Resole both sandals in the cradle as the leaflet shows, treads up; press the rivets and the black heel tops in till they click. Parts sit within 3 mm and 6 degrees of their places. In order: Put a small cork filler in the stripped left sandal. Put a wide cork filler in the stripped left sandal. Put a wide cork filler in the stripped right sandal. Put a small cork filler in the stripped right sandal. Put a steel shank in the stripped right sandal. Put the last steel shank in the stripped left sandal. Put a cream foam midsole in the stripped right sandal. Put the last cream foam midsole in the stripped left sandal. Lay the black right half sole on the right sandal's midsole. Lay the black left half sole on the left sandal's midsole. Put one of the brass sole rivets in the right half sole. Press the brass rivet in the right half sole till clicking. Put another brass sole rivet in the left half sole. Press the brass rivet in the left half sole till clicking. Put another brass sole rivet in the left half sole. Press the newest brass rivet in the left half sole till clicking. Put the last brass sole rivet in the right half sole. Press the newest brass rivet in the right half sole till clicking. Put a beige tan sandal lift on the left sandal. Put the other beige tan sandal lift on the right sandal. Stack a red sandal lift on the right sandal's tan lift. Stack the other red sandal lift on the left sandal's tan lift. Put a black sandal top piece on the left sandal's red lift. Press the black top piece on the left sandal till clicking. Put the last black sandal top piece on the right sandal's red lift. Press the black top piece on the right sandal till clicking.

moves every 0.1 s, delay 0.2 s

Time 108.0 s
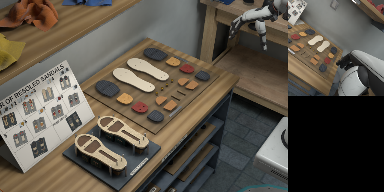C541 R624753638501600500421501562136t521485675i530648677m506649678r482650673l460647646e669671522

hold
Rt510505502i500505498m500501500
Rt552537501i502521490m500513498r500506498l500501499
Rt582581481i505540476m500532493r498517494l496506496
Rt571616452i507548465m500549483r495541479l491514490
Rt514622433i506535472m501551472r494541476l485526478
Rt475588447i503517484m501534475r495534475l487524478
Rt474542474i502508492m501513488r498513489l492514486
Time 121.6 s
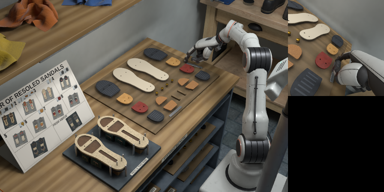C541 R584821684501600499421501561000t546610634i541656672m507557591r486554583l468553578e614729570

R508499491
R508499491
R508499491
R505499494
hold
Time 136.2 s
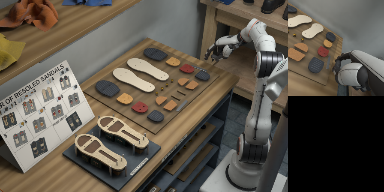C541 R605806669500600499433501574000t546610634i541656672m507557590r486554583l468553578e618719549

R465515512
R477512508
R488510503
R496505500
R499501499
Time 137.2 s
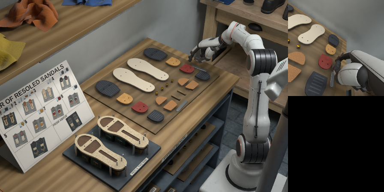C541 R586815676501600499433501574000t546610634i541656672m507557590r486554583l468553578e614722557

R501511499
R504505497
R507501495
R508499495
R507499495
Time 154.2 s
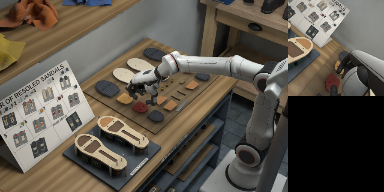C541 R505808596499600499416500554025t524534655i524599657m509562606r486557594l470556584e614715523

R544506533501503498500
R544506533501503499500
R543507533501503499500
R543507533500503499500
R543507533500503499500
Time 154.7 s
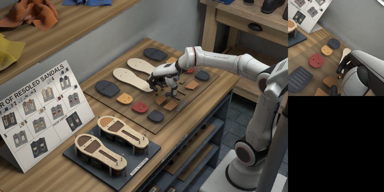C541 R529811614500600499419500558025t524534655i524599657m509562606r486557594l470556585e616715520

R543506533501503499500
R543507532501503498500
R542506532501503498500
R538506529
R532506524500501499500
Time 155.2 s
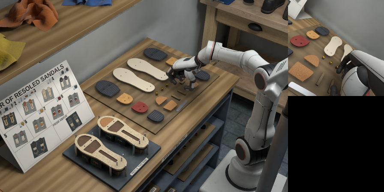C541 R553815632500600499422501563025t524534655i524599657m509562606r486557594l470556585e614715525

R521506516500501499500
R511506508
R504504503
hold
hold
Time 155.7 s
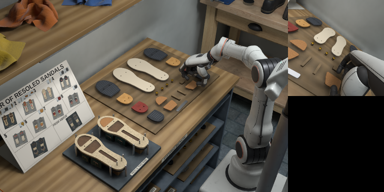C541 R567818643501600499423501564025t524534655i524599657m509562606r486557594l470556585e613716533

hold
hold
hold
R499500498
hold
R499499499
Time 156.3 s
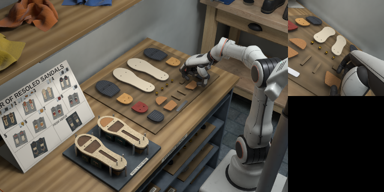C541 R568819643501600499424502564025t524534655i524599657m509562606r486557594l470556585e613716533

hold
hold
R501505500
R501509500
R500510500
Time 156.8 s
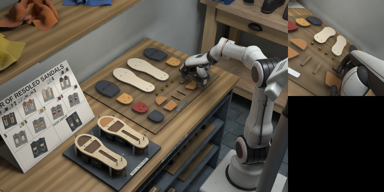C541 R567819643501600499423501564025t524534655i524599657m509562606r486557594l470556585e613716533

R500507499
R500504499
hold
hold
Rt500504500i500497500
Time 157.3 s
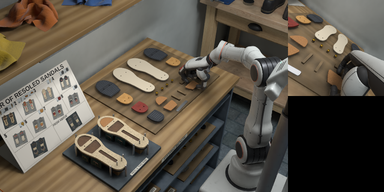C541 R567823643501600499423502564025t524534655i524599657m509562606r486557594l470556585e613716534

Rt500506500i500495500
Ri500495500
Ri500496500
Rt500499499i500498499m500500499
Rt500502498i501495498m500500497r500500497l500500497
R500498499t500503498m500499495r500500496
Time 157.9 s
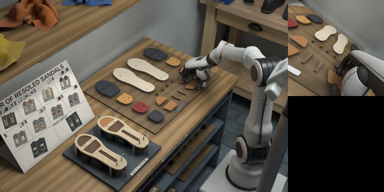C541 R567823643501600499423502564019t524538655i524595657m509562606r486557594l470556585e613716534

R499490498t501506498i501494498m500500495r500500496l501500496
R495483495t501507498i501493498m500500495r500500496l501501496
R482484483t501508498m500500495r500500496
R470489471500499500500i501492497m500500496r500501496l501501497
R464492464m500500496r500501496l500501497
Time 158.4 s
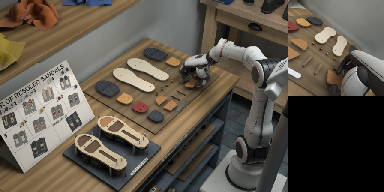C541 R565818641501600499424501564019t524537654i524594657m509562599r486557588l470556579e613716532

R463493464m500500496r500501496l500501497
R462493464m500500496r500501496l500501497
R462493463m500501496r500501496l500501497
R462493463
R462493464m500502498r499502498l500501498
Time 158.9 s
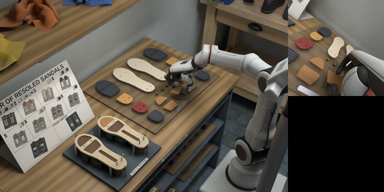C541 R545814622502600500423501564019t524538655i524594657m509562592r486558582l470558575e616715520

R462493463499499501500
R463493464
R463493464r500502499
R462494463
R462494463499499501500
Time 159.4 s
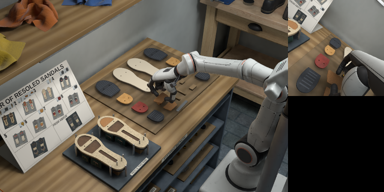C541 R524811602502600500423501563020t524538655i524594657m509564589r486560580l469559572e621716516

R463494464
R463493464
R463493464
R463494464
R463494464499499501500
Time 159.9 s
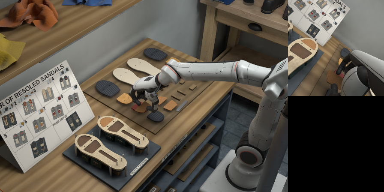C541 R503807582501600500422501563020t524538655i524594657m509564589r486561579l469559572e620715520

R462494464
R463495465
R468500468
R474505474
R483508483
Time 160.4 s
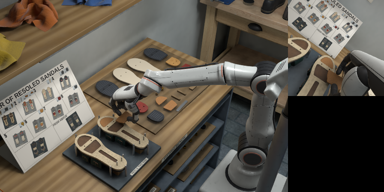C541 R482804563501600500422501562020t524538655i524594657m509564589r486561579l469559572e609715524

R492507492
R498504498
hold
hold
hold
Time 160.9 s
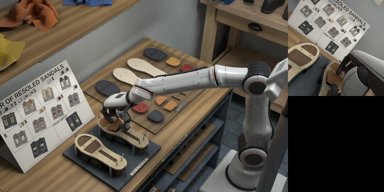C541 R475808556501600500422501562020t524538655i524594657m509564589r486561579l469559572e601716524

hold
hold
R502499501
hold
R502499501
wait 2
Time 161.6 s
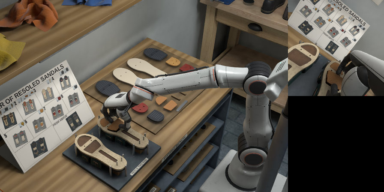C541 R475808557501600499422501562020t524538655i524594657m509564589r486561579l469559572e602716524

hold
R502503500497499502500
R502506500495499504500
R502504501496500504500
hold
hold
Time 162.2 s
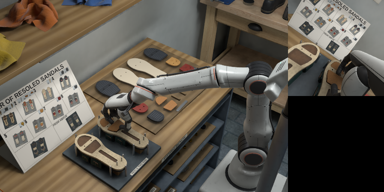C541 R475809557498600496421501561020t524538655i524594657m509564589r486561579l469559572e603716525

hold
Rt499506498i501494497
Rt500502499i501498499
Rt500499500i500501500
Rt500498500
Rt500497500i499503500
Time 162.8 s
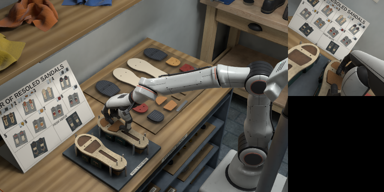C541 R476810556496600494421501561020t524538655i524594657m509564589r486561579l469559572e604716524

Rt500499500m500499505r500498503l501498503
Rm500498510r500499505l500498505
Rm500498511r500496506l501497508
R501498501m500500509r500498508l501498507
R504490503m500500506r500500506l500500504
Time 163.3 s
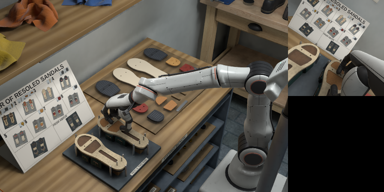C541 R476810556496600494421501561023t524536655i524597657m509562594r486560582l469558575e604716524

R509483507r500501505l500500502
R522486517m500500502r500500503l501500503
R535494527501500499500r500500503l501500502
R541501531r500499502l501500502
R541505532501501499500r500499502
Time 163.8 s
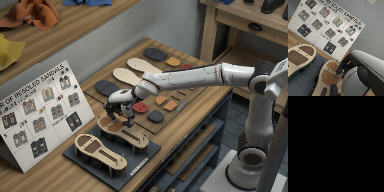C541 R480805560496600495421500561022t524536655i524597657m509562604r486558591l469556582e608715524

R541509532501501498500l500499501
R541509531502501498500
R541509532
R540509532501501498500
R541510532502501498500
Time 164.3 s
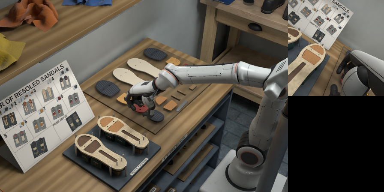C541 R502808577498600496422501562022t524536655i524597657m509562605r486557594l470555585e621716519

R540509531
R541509531502501498500
R540509532
R535509528501501498500
R530508523
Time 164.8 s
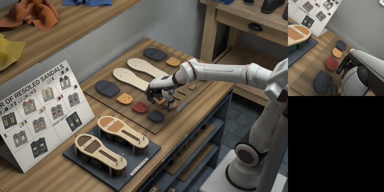C541 R525814594499600498423500563022t524536655i524597657m509562605r486557594l469555585e625716512

R519508515
R510508508
R504505503
hold
hold
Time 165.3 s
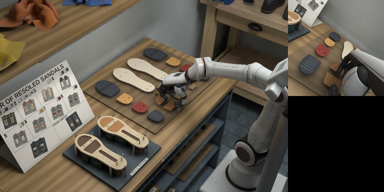C541 R538818605500600499423501564022t524536655i524597657m509562605r486557594l469555585e623716511

hold
hold
hold
R499500499
hold
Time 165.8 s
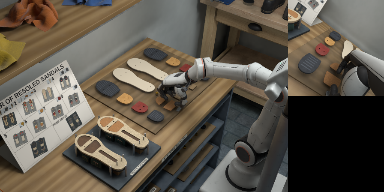C541 R538819605501600499423501564022t524536655i524597657m509562605r486557594l469555585e623716511

hold
hold
R501505500
R501510500501500500500
R500510501
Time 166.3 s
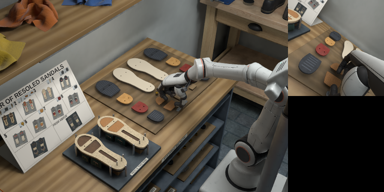C541 R538819605501600499423501564022t524536655i524597657m509562605r486557594l469555585e623716511

R500507500
R501504500
hold
hold
hold
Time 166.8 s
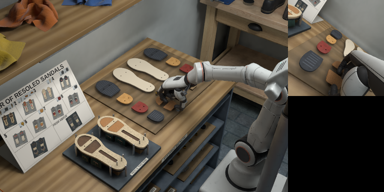C541 R538823605501600500423501564022t524536655i524597657m509562605r486557594l469555585e622716513

Rt499502500i500498500
Rt500503499i501497499r500500499l501500499
Rt500502500i500497500r499500500l501500500
Ri500499500
Rt500503499i500496499m500500498r500501498l500501498
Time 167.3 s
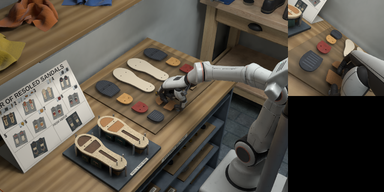C541 R538823605501600500423501564020t524538654i524596656m509562605r486557594l470555584e622716513

R500500500t500506498i501494497m500500495r500500496l501500496
R499495499t500507498i501493497r500500496l501501496
R497486497t501508498i501492497m500500495r500500496l501501496
R489481489m500500496r500500496l501501496
R476483478t501508497m500500496r500501496
R466487469m500500496r500501496l500501497
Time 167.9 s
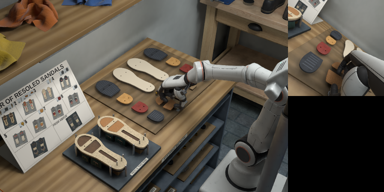C541 R537821604501600500423501564020t524538655i524595656m509562600r486557589l470556580e623716512

R462488465m500500496r500501496l500501497
R461488464499499500500m500500496r500501496l500501497
R461489464m500500496r500501496l500501497
R461490464
R462490464m500502498r499502498l500501498
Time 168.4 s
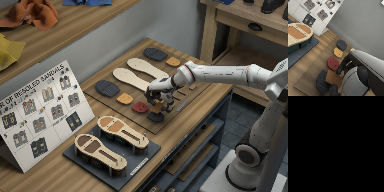C541 R520813588502600501423501564020t524537655i524595656m509562593r486558583l470558575e627716514

R462490464
R462492464499499501500
R462493465m500500499r500502499
R462494465
R462496464499499501500
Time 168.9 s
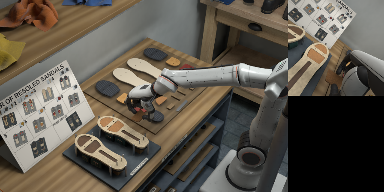C541 R498808569502600501422501563021t524537655i524595656m509564590r486560580l469559572e620715521

R462497464
R462497464
R462497464
R462497464
R462497465499499501500
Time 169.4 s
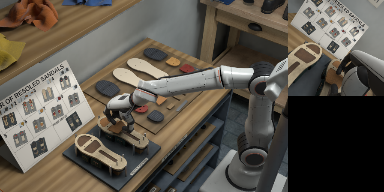C541 R477805549502600500422501563020t524537655i524595656m509564589r486561579l469559572e604716523

R465499468
R471502473
R479505480
R489508489
R496508496
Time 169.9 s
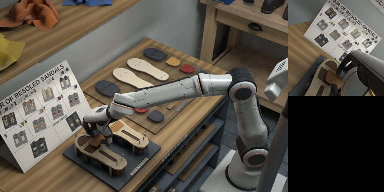C541 R456805531502600500422501562020t524538655i524595656m509564589r486561579l469559572e585720520

hold
hold
hold
hold
hold
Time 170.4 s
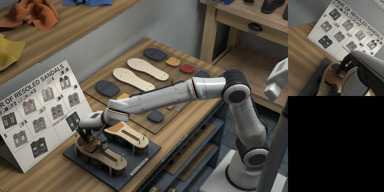C541 R453808528501600500421501562020t524538655i524595656m509564589r486561579l469559572e581722520

R502499501
hold
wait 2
R502502501499500501500
R503505501498500502500
R503504501
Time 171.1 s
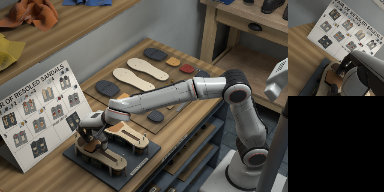C541 R453808528501600500421501562020t524538655i524595656m509564589r486561579l469559572e582722520

hold
hold
Rt500506498i501495499
Rt500502499i500498499
Rt500499500i500501500
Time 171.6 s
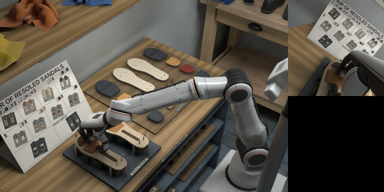C541 R453810528499600498421501562020t524538655i524595656m509564589r486561579l469559572e583721520

Rt500498500
Rt500497500i500503500
Rm500499505r500498503l501498503
Rm500499508r500499505l500498505
Rm500499508r500496506l501496506
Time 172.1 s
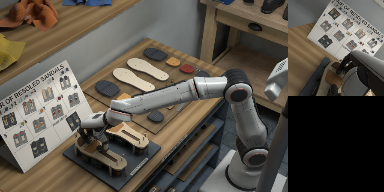C541 R453810528499600498421501562023t524535655i524597656m509564589r486561579l469559572e583721520

R501498501m500500509r500498508l501498507
R504490504m500500508r500500506l501500505
R509483510m500500507r500501505l501500505
R519484522500501500500r500500503
R529491534500502500500l500500502
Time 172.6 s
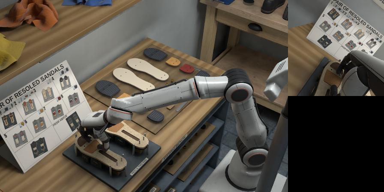C541 R454807529499600498421501562024t524534655i524598656m509562603r486558590l470556581e584721520

R533495540500502500500r500499502l500500502
R534497540501502499500l500500501
R534498541501502499500
R534498541501502499500
R535499541500502499500
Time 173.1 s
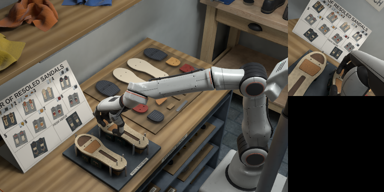C541 R470804548499600498423501564024t524534655i524598656m509562605r486557593l470555585e598717523

R534501540500503500500
R534503541501503500500
R534505541501502499500
R534506541501502499500
R533508540501502499500
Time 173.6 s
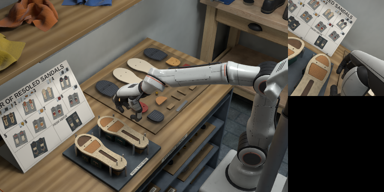C541 R489805571499600498426500567024t524534655i524598656m509562605r486557593l470555585e611715523

R534509539501502499500
R534510540501503499500
R533509540
R533510540502502499500
R533511540502502499500
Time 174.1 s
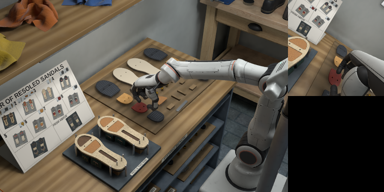C541 R507810592500600498429501570024t524534655i524598656m509562605r486557593l470555585e617715521

R533511538501502499500
R529510534501502499500
R524509529
R515509518501501500500
R508509508
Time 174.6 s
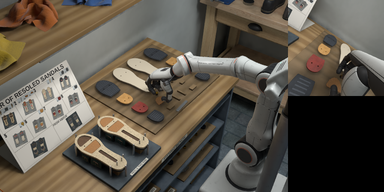C541 R524816613500600499431501572024t524534655i524598656m509562605r486557593l470555585e616715521

R503506503
hold
hold
hold
hold
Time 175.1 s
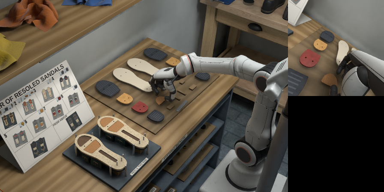C541 R527819616500600499431501573024t524534655i524598656m509562605r486557593l470555585e614715523

hold
R500500499
R500500498
hold
R500499500
hold
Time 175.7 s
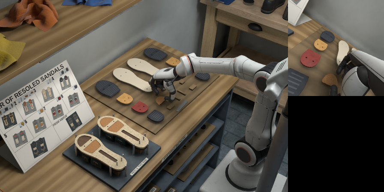C541 R527819616500600500431501573024t524534655i524598656m509562605r486557593l470555585e614715523

R500500500
R501504500500501500500
R501508500
R501509500500501500500
R501507500
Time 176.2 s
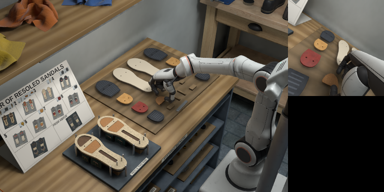C541 R527820616500600500432501573024t524534655i524598656m509562605r486557593l470555585e614715523

R501504500
hold
hold
Rt500504500i500497500
Rt500506500i500495500
hold
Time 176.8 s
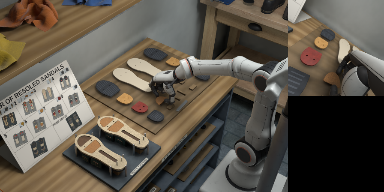C541 R527823616500600500432501574024t524534655i524598656m509562605r486557593l470555585e613715524

Ri500496500
Rt500497500i500499500
Rt500500499i501497499m500500499r500500499l500500499
R500500499t500504498i501495498m500499495r500500496l501500496
Rt501506498i501494498l501501496
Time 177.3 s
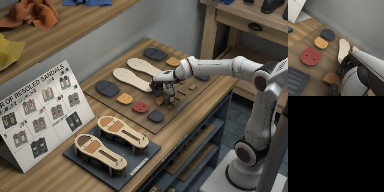C541 R527823616500600500432501574018t524538655i524593657m509562605r486557593l470555585e613715524

R500498500t501507498i501493498m500500495r500500496l501501496
R499490499m500500495r499500496l501501496
R495482495t501508497i501492497r499500496
R483480483m500500496r500501496l501501497
R470482472t501509497m500500496r500501496l500501497
